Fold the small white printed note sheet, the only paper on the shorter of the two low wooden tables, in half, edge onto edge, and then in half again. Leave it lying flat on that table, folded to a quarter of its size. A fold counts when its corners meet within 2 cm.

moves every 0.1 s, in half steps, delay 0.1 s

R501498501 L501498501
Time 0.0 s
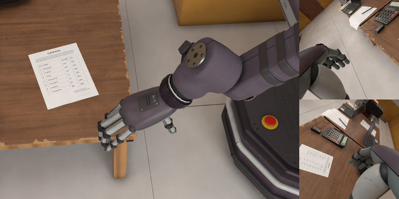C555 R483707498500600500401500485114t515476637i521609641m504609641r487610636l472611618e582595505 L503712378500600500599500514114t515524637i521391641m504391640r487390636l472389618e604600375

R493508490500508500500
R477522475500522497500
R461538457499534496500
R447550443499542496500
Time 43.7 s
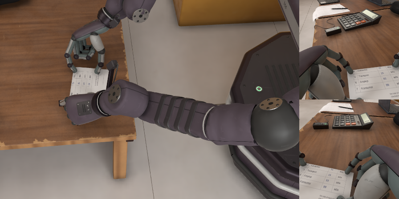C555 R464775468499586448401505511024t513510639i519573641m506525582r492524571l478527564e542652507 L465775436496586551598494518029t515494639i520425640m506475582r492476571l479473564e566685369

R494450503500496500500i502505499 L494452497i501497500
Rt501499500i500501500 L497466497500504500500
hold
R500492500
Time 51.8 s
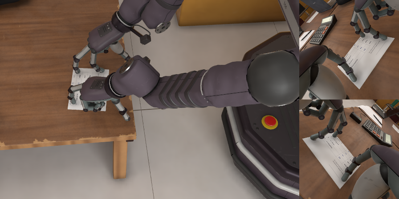C555 R478775471500600500407500464106t517465632i521552641m504621641r492524571l478527564e550642477 L477775434500600500592500460109t515538631i521447640m504379641r492476571l479473564e560663378

hold
L501506501500498497500
hold
hold
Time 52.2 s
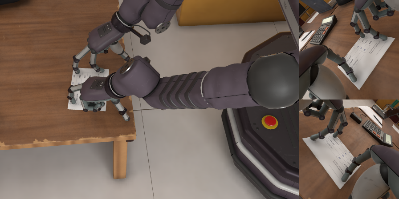C555 R478775471500600500407500464106t517465632i521552640m504621641r492524571l478527564e550642478 L477775434499600500592501461109t515538631i521448640m504380641r492476571l479473564e560664378

hold
hold
R501506501 L503506500499500499500i500499501
hold
R503506500500502497500 L504506501499498499500
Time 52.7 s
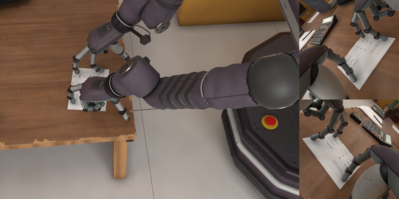C555 R478775471499600500407499464106t517465632i521552640m504620641r492524571l478527564e550642478 L477775434499600500592501461108t515538631i521449640m505381641r492476571l479473564e560664378

R504506499500506497500 L504508501499496499500
R504506496500508497500 L504508504499492499500
R506506494501510499500 L506508506499492499500
Rm499500500 L506506506
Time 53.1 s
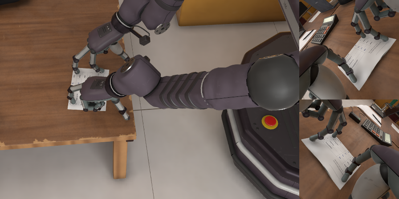C555 R478775471500600499406499466106t516465632i521551640m505620641r492524571l478527564e550642477 L477775435499600500593501463108t515538631i521449640m505381641r492476571l479473564e560665377

L506506503500496497500
hold
hold
hold
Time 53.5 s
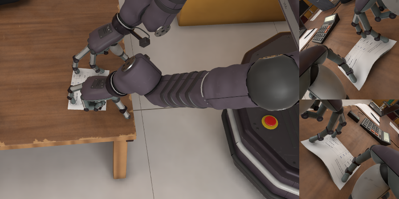C555 R478775470499600500405499469106t516465632i521551640m505620641r492524571l478527564e551643474 L477775435499600500594501465108t515538631i521449640m505380641r492476571l479473564e560665377

hold
R503506500501500496500 L504508501
hold
R503506497500500494500 L504508504
hold
R503506497500498497500 L504508504500502497500
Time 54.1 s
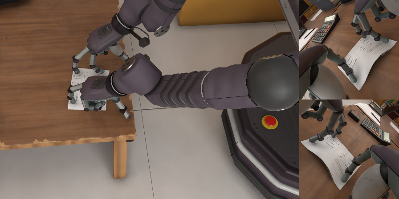C555 R478775470500600500405500468106t516465632i521551640m504620640r492524571l478527564e551643474 L477775435499600500594501465108t515538631i521449640m505381641r492476571l479473564e560665377

R503506497500496497500 L504508504500504497500
L504508504
hold
hold
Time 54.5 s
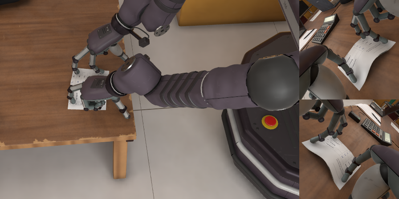C555 R478775470500600500405500467106t516465632i521551640m503620640r492524571l478527564e551643475 L477775435499600500593501464107t515538631i521450640m504381641r492476571l479473564e560665377

hold
R506506497499502496500 L504508504500498497500
R506506497496506496500 L504508504503494497500
R506506497494512497500 L504508504506490497500
R507506496493514496500 L504508504507486496500
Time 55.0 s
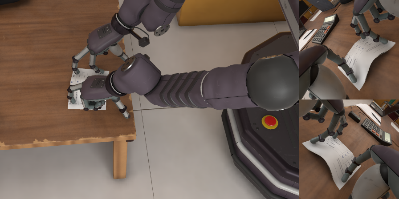C555 R478775469500600499405500469106t516464632i521551640m503620640r492524571l478527564e551643475 L477775436499600501594502466107t515538631i521450640m504381641r492476571l479473564e561666377

R507506496493514496500 L506508506508488497500
R506506497493510496500 L507508504508490497500
L506508503
R506506500497504497500 L504508501503496497500
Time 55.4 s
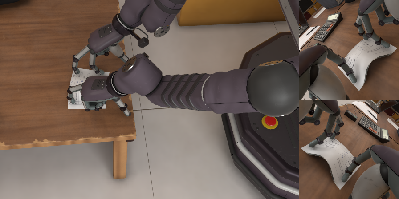C555 R478775469500600495403499475107t516464632i521551640m504621640r492524571l478527564e551643475 L477775437499600505596503471107t515538631i521450640m505381641r492476571l479473564e561668375

hold
hold
R503506500 Lm498499499
Lt501499500m497499499
hold
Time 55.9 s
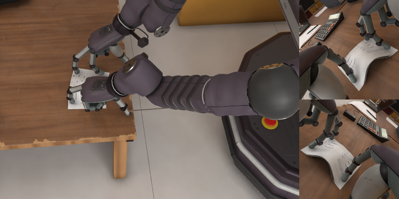C555 R478775469500600494403499476107t516464632i521552640m505621640r492524571l478527564e551643475 L477775437499600506596503473108t515538631i521450639m505380641r492476571l479473564e561668375

Lm499500500
Lt500500501m501500501
R504506501500500497500 Lt500500501
R503506500499498496500 L506506503500502497500
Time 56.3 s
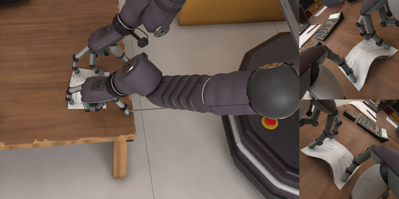C555 R478775469500600494403499476106t516464632i521551640m505621640r492524571l478527564e551643475 L477775437499600506596502473106t517535632i521450639m503379640r492476571l479473564e561668375

R504506499 L504506504t499505497m501501500
R503506497499496496500 L504506504501504496500t499505497
R504506496500494497500 L504508507501506496500
R504506496500494497500 L504506507500508497500
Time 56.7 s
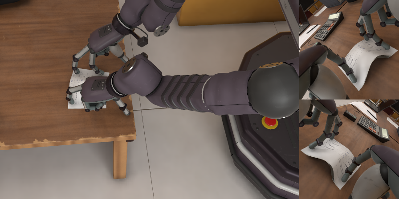C555 R478775468501600493403499475106t516464632i521551640m504621640r492524571l478527564e550643476 L477775437500600507596502472107t516536632i521450639m503379640r492476571l479473564e561668375

hold
hold
hold
R504506499500498497500
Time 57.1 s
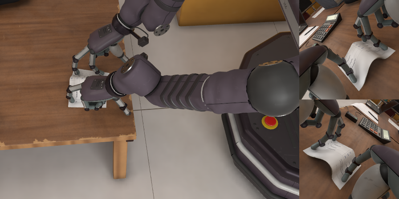C555 R478775468501600493404499473106t516464632i521551640m504620640r492524571l478527564e550642477 L477775437500600507595502470108t516537631i521450639m503379640r492476571l479473564e561667376

hold
hold
hold
R503506503501496496500 L506506497499504499500
R503504506504494496500 L506506494497506497500
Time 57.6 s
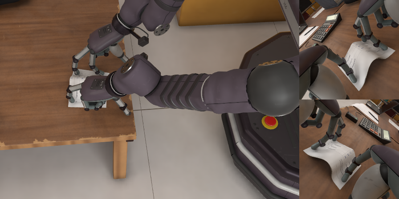C555 R478775468501600493404499473106t516464632i521551640m504620640r492524571l478527564e550642478 L477775437500600507595502470108t516537631i521450639m503379640r492476571l479473564e561667376

R503502508506494497500 L506502491494508497500
R502498510508494497500 L504500490493508499500
R502488510507492499500 L504490490493508499500
R500478506507490499500 L503478494493510499500
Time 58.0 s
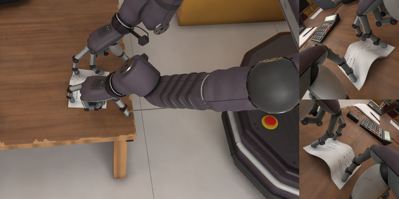C555 R478775469501600495405500470107t516464632i521552640m504621640r492524571l478527564e550642478 L477775436501600505594501466108t516537631i521449640m503379640r492476571l479473564e561666377

R500468500507482499500 L500468500492518500500
R499462493506474500500 L497462506493526501500
R497472492506468500500 L497472509496532501500
R496484490503466500500 L496482510497534500500
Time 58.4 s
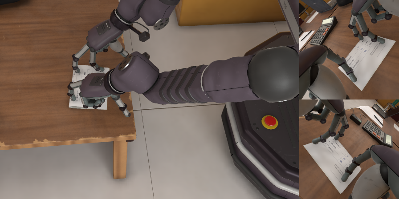C555 R478771470502600500408502460107t516464632i521553641m504620641r492524571l478527564e550638483 L477771436501600500590499457108t516537631i521448641m504380640r492476571l479473564e560658380

R494494492501466499500 L494492511500534500500
R493498490500468500500 L493496510500532500500
R494498494499476501500 L494498506500524500500
hold
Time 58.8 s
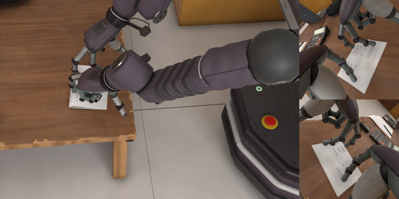C555 R477770468502600501416503446107t516464632i521553641m504620641r492524571l478527564e548637491 L476770437501600500582499443108t516537631i521448641m504380640r492476571l479473564e559656385

hold
hold
hold
hold
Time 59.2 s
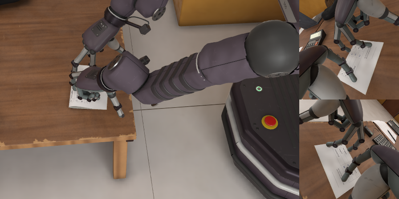C555 R476770468502600501419502441107t516464632i521553641m504620641r492524571l478527564e547638495 L476770438501600500579499438108t516537631i521448641m504380640r492476571l479473564e558655388

R500498500
hold
L500500500
hold
L501500499
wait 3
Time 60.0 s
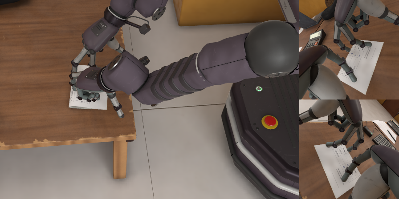C555 R476770468502600501419502441107t516464632i521553641m504620641r492524571l478527564e547638495 L476770438501600500579499438108t516537631i521448641m504380640r492476571l479473564e558655388

hold
R503508503500512500500 L504502504500492500500
R504516507500522500500 L504506507500482500500
R504522507500522500500e505518438 L507512510500474500500
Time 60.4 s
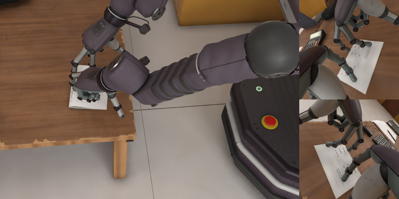C555 R476770468502600501418502442107t516464632i521553641m504620641r492524571l478527564e547638494 L476770437501600500579499439108t516537631i521448641m504380640r492476571l479473564e558655387

R503522506e502522452 L507514510499472501500e503530477
R500520503e498522470 L506516508
R501518501e496520487 L503520506499488501500
R500514500 L501518504
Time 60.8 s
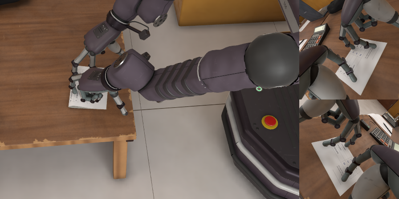C555 R477774469502600500413502450107t516464632i521553641m504620641r492524571l478527564e548641487 L477772439501600499587499450108t516537631i521448641m504380640r492476571l479473564e559659384

R500512500 L501518501
L501514501
L503512500
hold
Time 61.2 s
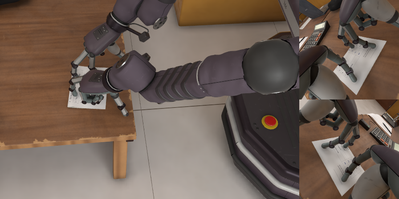C555 R476775469501600500413501450107t516464632i521552640m504620640r492524571l478527564e547642486 L477775439501600499588499452108t516537631i521448640m504380640r492476571l479473564e559662383

hold
hold
R506506500500504497500 L503510500501498499500
R506508497500506497500 L504510501503496497500
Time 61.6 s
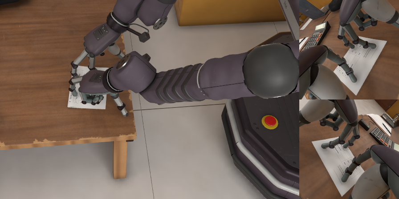C555 R476775469500600500413500450106t516464632i521551640m504619641r492524571l478527564e547642486 L477775439500600500588500452107t516537631i521449640m504381640r492476571l479473564e559663382

R506508497499508496500 L504508504504492496500
R506508494496510496500 L506508506504492496500
R506508494496508496500 L506508508504492496500
R506508491496508496500 L506508508504494496500
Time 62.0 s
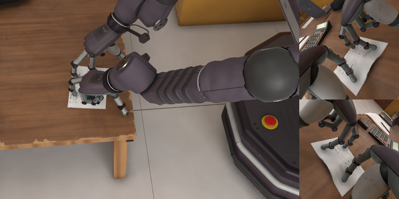C555 R476775468500600498411500453106t516464632i521551640m504619641r492524571l478527564e548642484 L477775440500600502589501455107t516537631i521449640m504381640r492476571l479473564e559664381

R506508491496504496500 L506508508504496496500
L506508508
L504508507503500497500
R506506497499498496500
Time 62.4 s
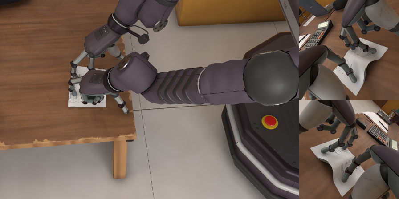C555 R476775467501600495410499456106t516464632i521551640m503619641r492524571l478527564e547643484 L477775441501600505591501457107t516537631i521449640m503382640r492476571l479473564e559666380

Lm501498500
L506508503m502496500
Lm502495500
Lm503494500
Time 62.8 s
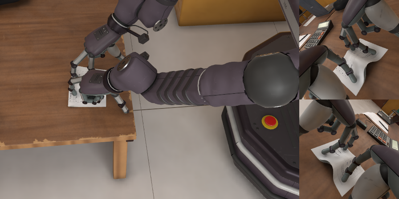C555 R476775467501600495410498456106t516464632i521551640m503619641r492524571l478527564e547643485 L477775441500600506591502458107t516537631i521450640m503382640r492476571l479473564e559666380

Lm502494500
Lm502493499
Lm500493499
R506508497 Lm499493498
R504508496500498497500 L504508504500504497500m498494498
R504508496499496496500 L504510504501506496500m498497499
R506508494 L504510507m499499499
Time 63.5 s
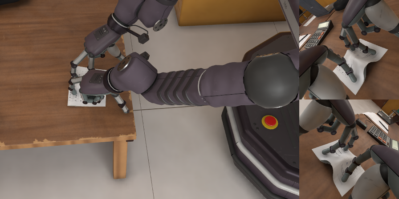C555 R476775467501600494410498456106t516464632i521551640m503619641r492524571l478527564e547643486 L477775441500600506591502458108t516537631i521448640m505380641r492476571l479473564e560666379

Lm500499500
Lm501498500
Lm503497500
Lm504495500
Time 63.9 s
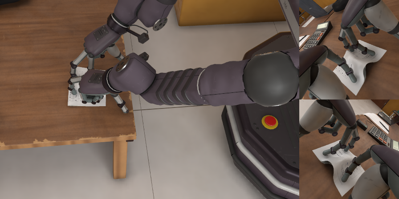C555 R476775466501600493410498456106t516464632i521551640m502619641r492524571l478527564e547643487 L476775442501600506590502456107t516537631i521449640m503381641r492476571l479473564e559666380

Lm505494499
R506508497501496496500 L507508504m505493499
Lm504492499
Li500497502m499498500
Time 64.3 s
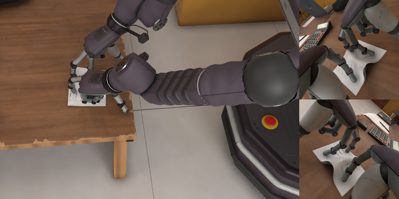C555 R476775466501600493411498455106t516464632i521551640m502619641r492524571l478527564e547643487 L476775442501600507590502456109t516537631i521449640m507378641r492476571l479473564e559666380

Lm498501500
Li500498501m497501500
Li501498501m498501500
hold
R506506503503498497500 L506508497497502497500
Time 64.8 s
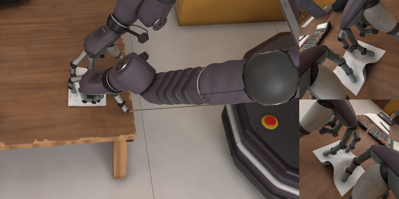C555 R476775466501600493411498455106t516464632i521551640m502619641r492524571l478527564e547643487 L477775442501600507590502456108t516537631i521449640m504379640r492476571l479473564e559666381

R506506506506496497500 L506508491496504499500
R506506511506494497500 L506508486494506500500i500496501
R504504516507492499500 L505504483494506500500i500495502
R504494518507492499500 L504494482499506499500i499494502
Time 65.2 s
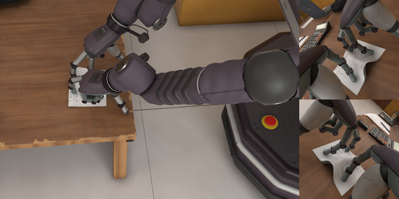C555 R476775467501600495412499453107t516464632i521552640m503620641r492524571l478527564e547643487 L477775441501600505589502454109t516537631i521448640m504379640r492476571l479473564e559666381

R506482514507496499500 L503482480504504496500i500498501
R504470504507502499500 L501466473514496494500i500500501
R504460490507508501500 L502454463525488494500i500502500
R504464479506518500500 L504456456530484493500
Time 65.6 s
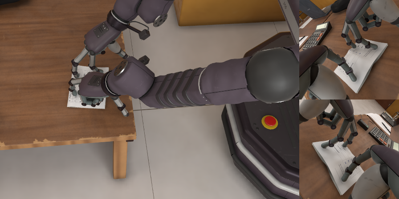C555 R477773469502600499412501452108t516464632i521553641m504620641r492524571l478527564e547640488 L477772438503600508588502453109t516537631i521446641m504379641r492476571l479473564e560663379

R505472469503524500500 L508466452531484494500
R505484463501530499500 L509474453527484496500
R505492460500530500500 L511482452527484496500
R504498462501526501500 L511486449525484497500
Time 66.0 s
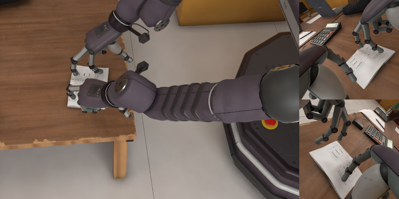C555 R478769464502600500407502463108t516464632i521553641m504620641r492524571l478527564e552637478 L478767432504597524592505462109t516537631i521447641m504379641r492476571l479473564e564662369

R503500469501522501500 L512490445527486498500
R501504479 L512494442527488498500
L512496442527490498500
R500502497 L512498445527490498500
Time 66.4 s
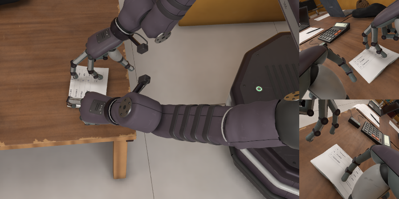C555 R478769460502600500403502474108t516464632i521553641m504620641r492524571l478527564e556640466 L480765424504593538595509470109t516537631i521447641m504379641r492476571l479473564e570666359

R501502499 L511500446527490498500
L511504449525488500500e536540457
L511504449525490500500e535542461
L512508445531492500500e531540469
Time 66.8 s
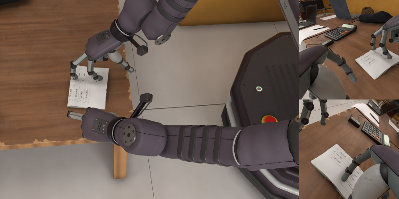C555 R478770459502600500403502475108t516464632i521553641m504620641r492524571l478527564e557641464 L481765417502586550596512477109t516537631i521447641m504379641r492476571l479473564e576670352

L512508442531494500500e522534477
L511508455525498500500
L507504473
hold
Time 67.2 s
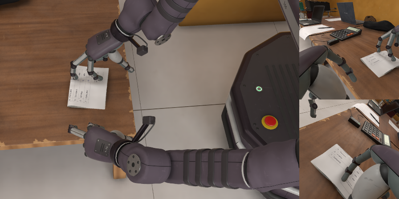C555 R478770459502600500403502475108t516464632i521553641m504620641r492524571l478527564e557641464 L482766409500578563597515481109t516537631i521447641m504379641r492476571l479473564e580676348

L501500496503500500500
hold
hold
R499508507500502500500 L504500499510498501500
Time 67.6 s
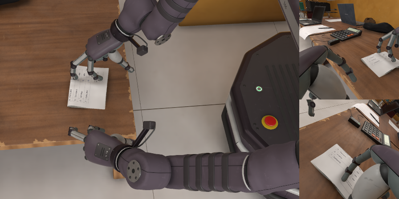C555 R478770459502600500403502475108t516464632i521553641m504620641r492524571l478527564e557641464 L483766408501577564597515481109t516537631i521447641m504379641r492476571l479473564e580676347

R497518514500504500500 L507502496520496503500
R497528517 L511506491528494503500
R499528516 L511508491531494503500
R500526511 L514508489531494503500
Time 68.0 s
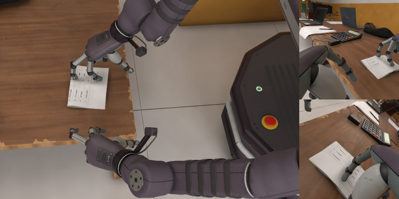C555 R477773461502600500403502476108t516464632i521553641m504620641r492524571l478527564e556643464 L483767408499570571597517485109t516537631i521447641m504379641r492476571l479473564e582680346

R500522506 L513510490533494504500
R500516503 L514510489533494504500e521558496
R503512500 L515512490533494504500e521560498
R507510490 L517512489533494504500e518558501
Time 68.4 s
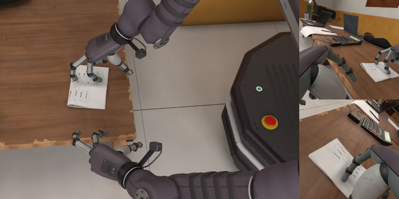C555 R477775462501600500403501476107t516464632i521552640m504619640r492524571l478527564e555645464 L485768407495557582597521491109t516537631i521447641m504379641r492476571l479473564e585687345

R511510477500498497500 L517512489533494504500e518556504
R515510459500496497500 L517512489533496504500e513556510
R521510445500494497500 L517512489533494504500e516556510
R523510430500492497500 L515512490533494501500e513556513
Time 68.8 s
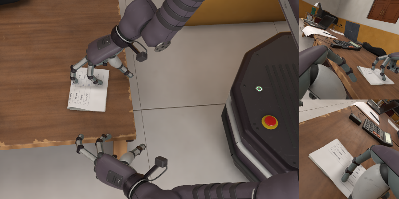C555 R478775458500600500403500476106t516464632i521551640m503619641r492524571l478527564e556646462 L487769405492542591597524498109t516537631i521447641m504379641r492476571l479473564e588696345

R526510422501492496500 L514512491533494501500
R529510413501490496500 L514512491533494504500
R532510411501490496500 L514510494533496504500
R532510408500490497500 L514510494533496504500
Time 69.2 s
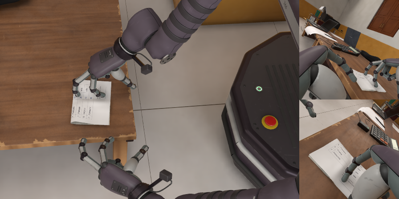C555 R480775447500600500404500472106t516464632i521551640m503619641r492524571l478527564e560647455 L489770404488525596597525505109t516537631i521447641m504379641r492476571l479473564e590704347

R533510406500490497500 L511508494531496503500
R532510408500490494500 L508506497523496503500
R532510411500490494500
R529510416501490496500
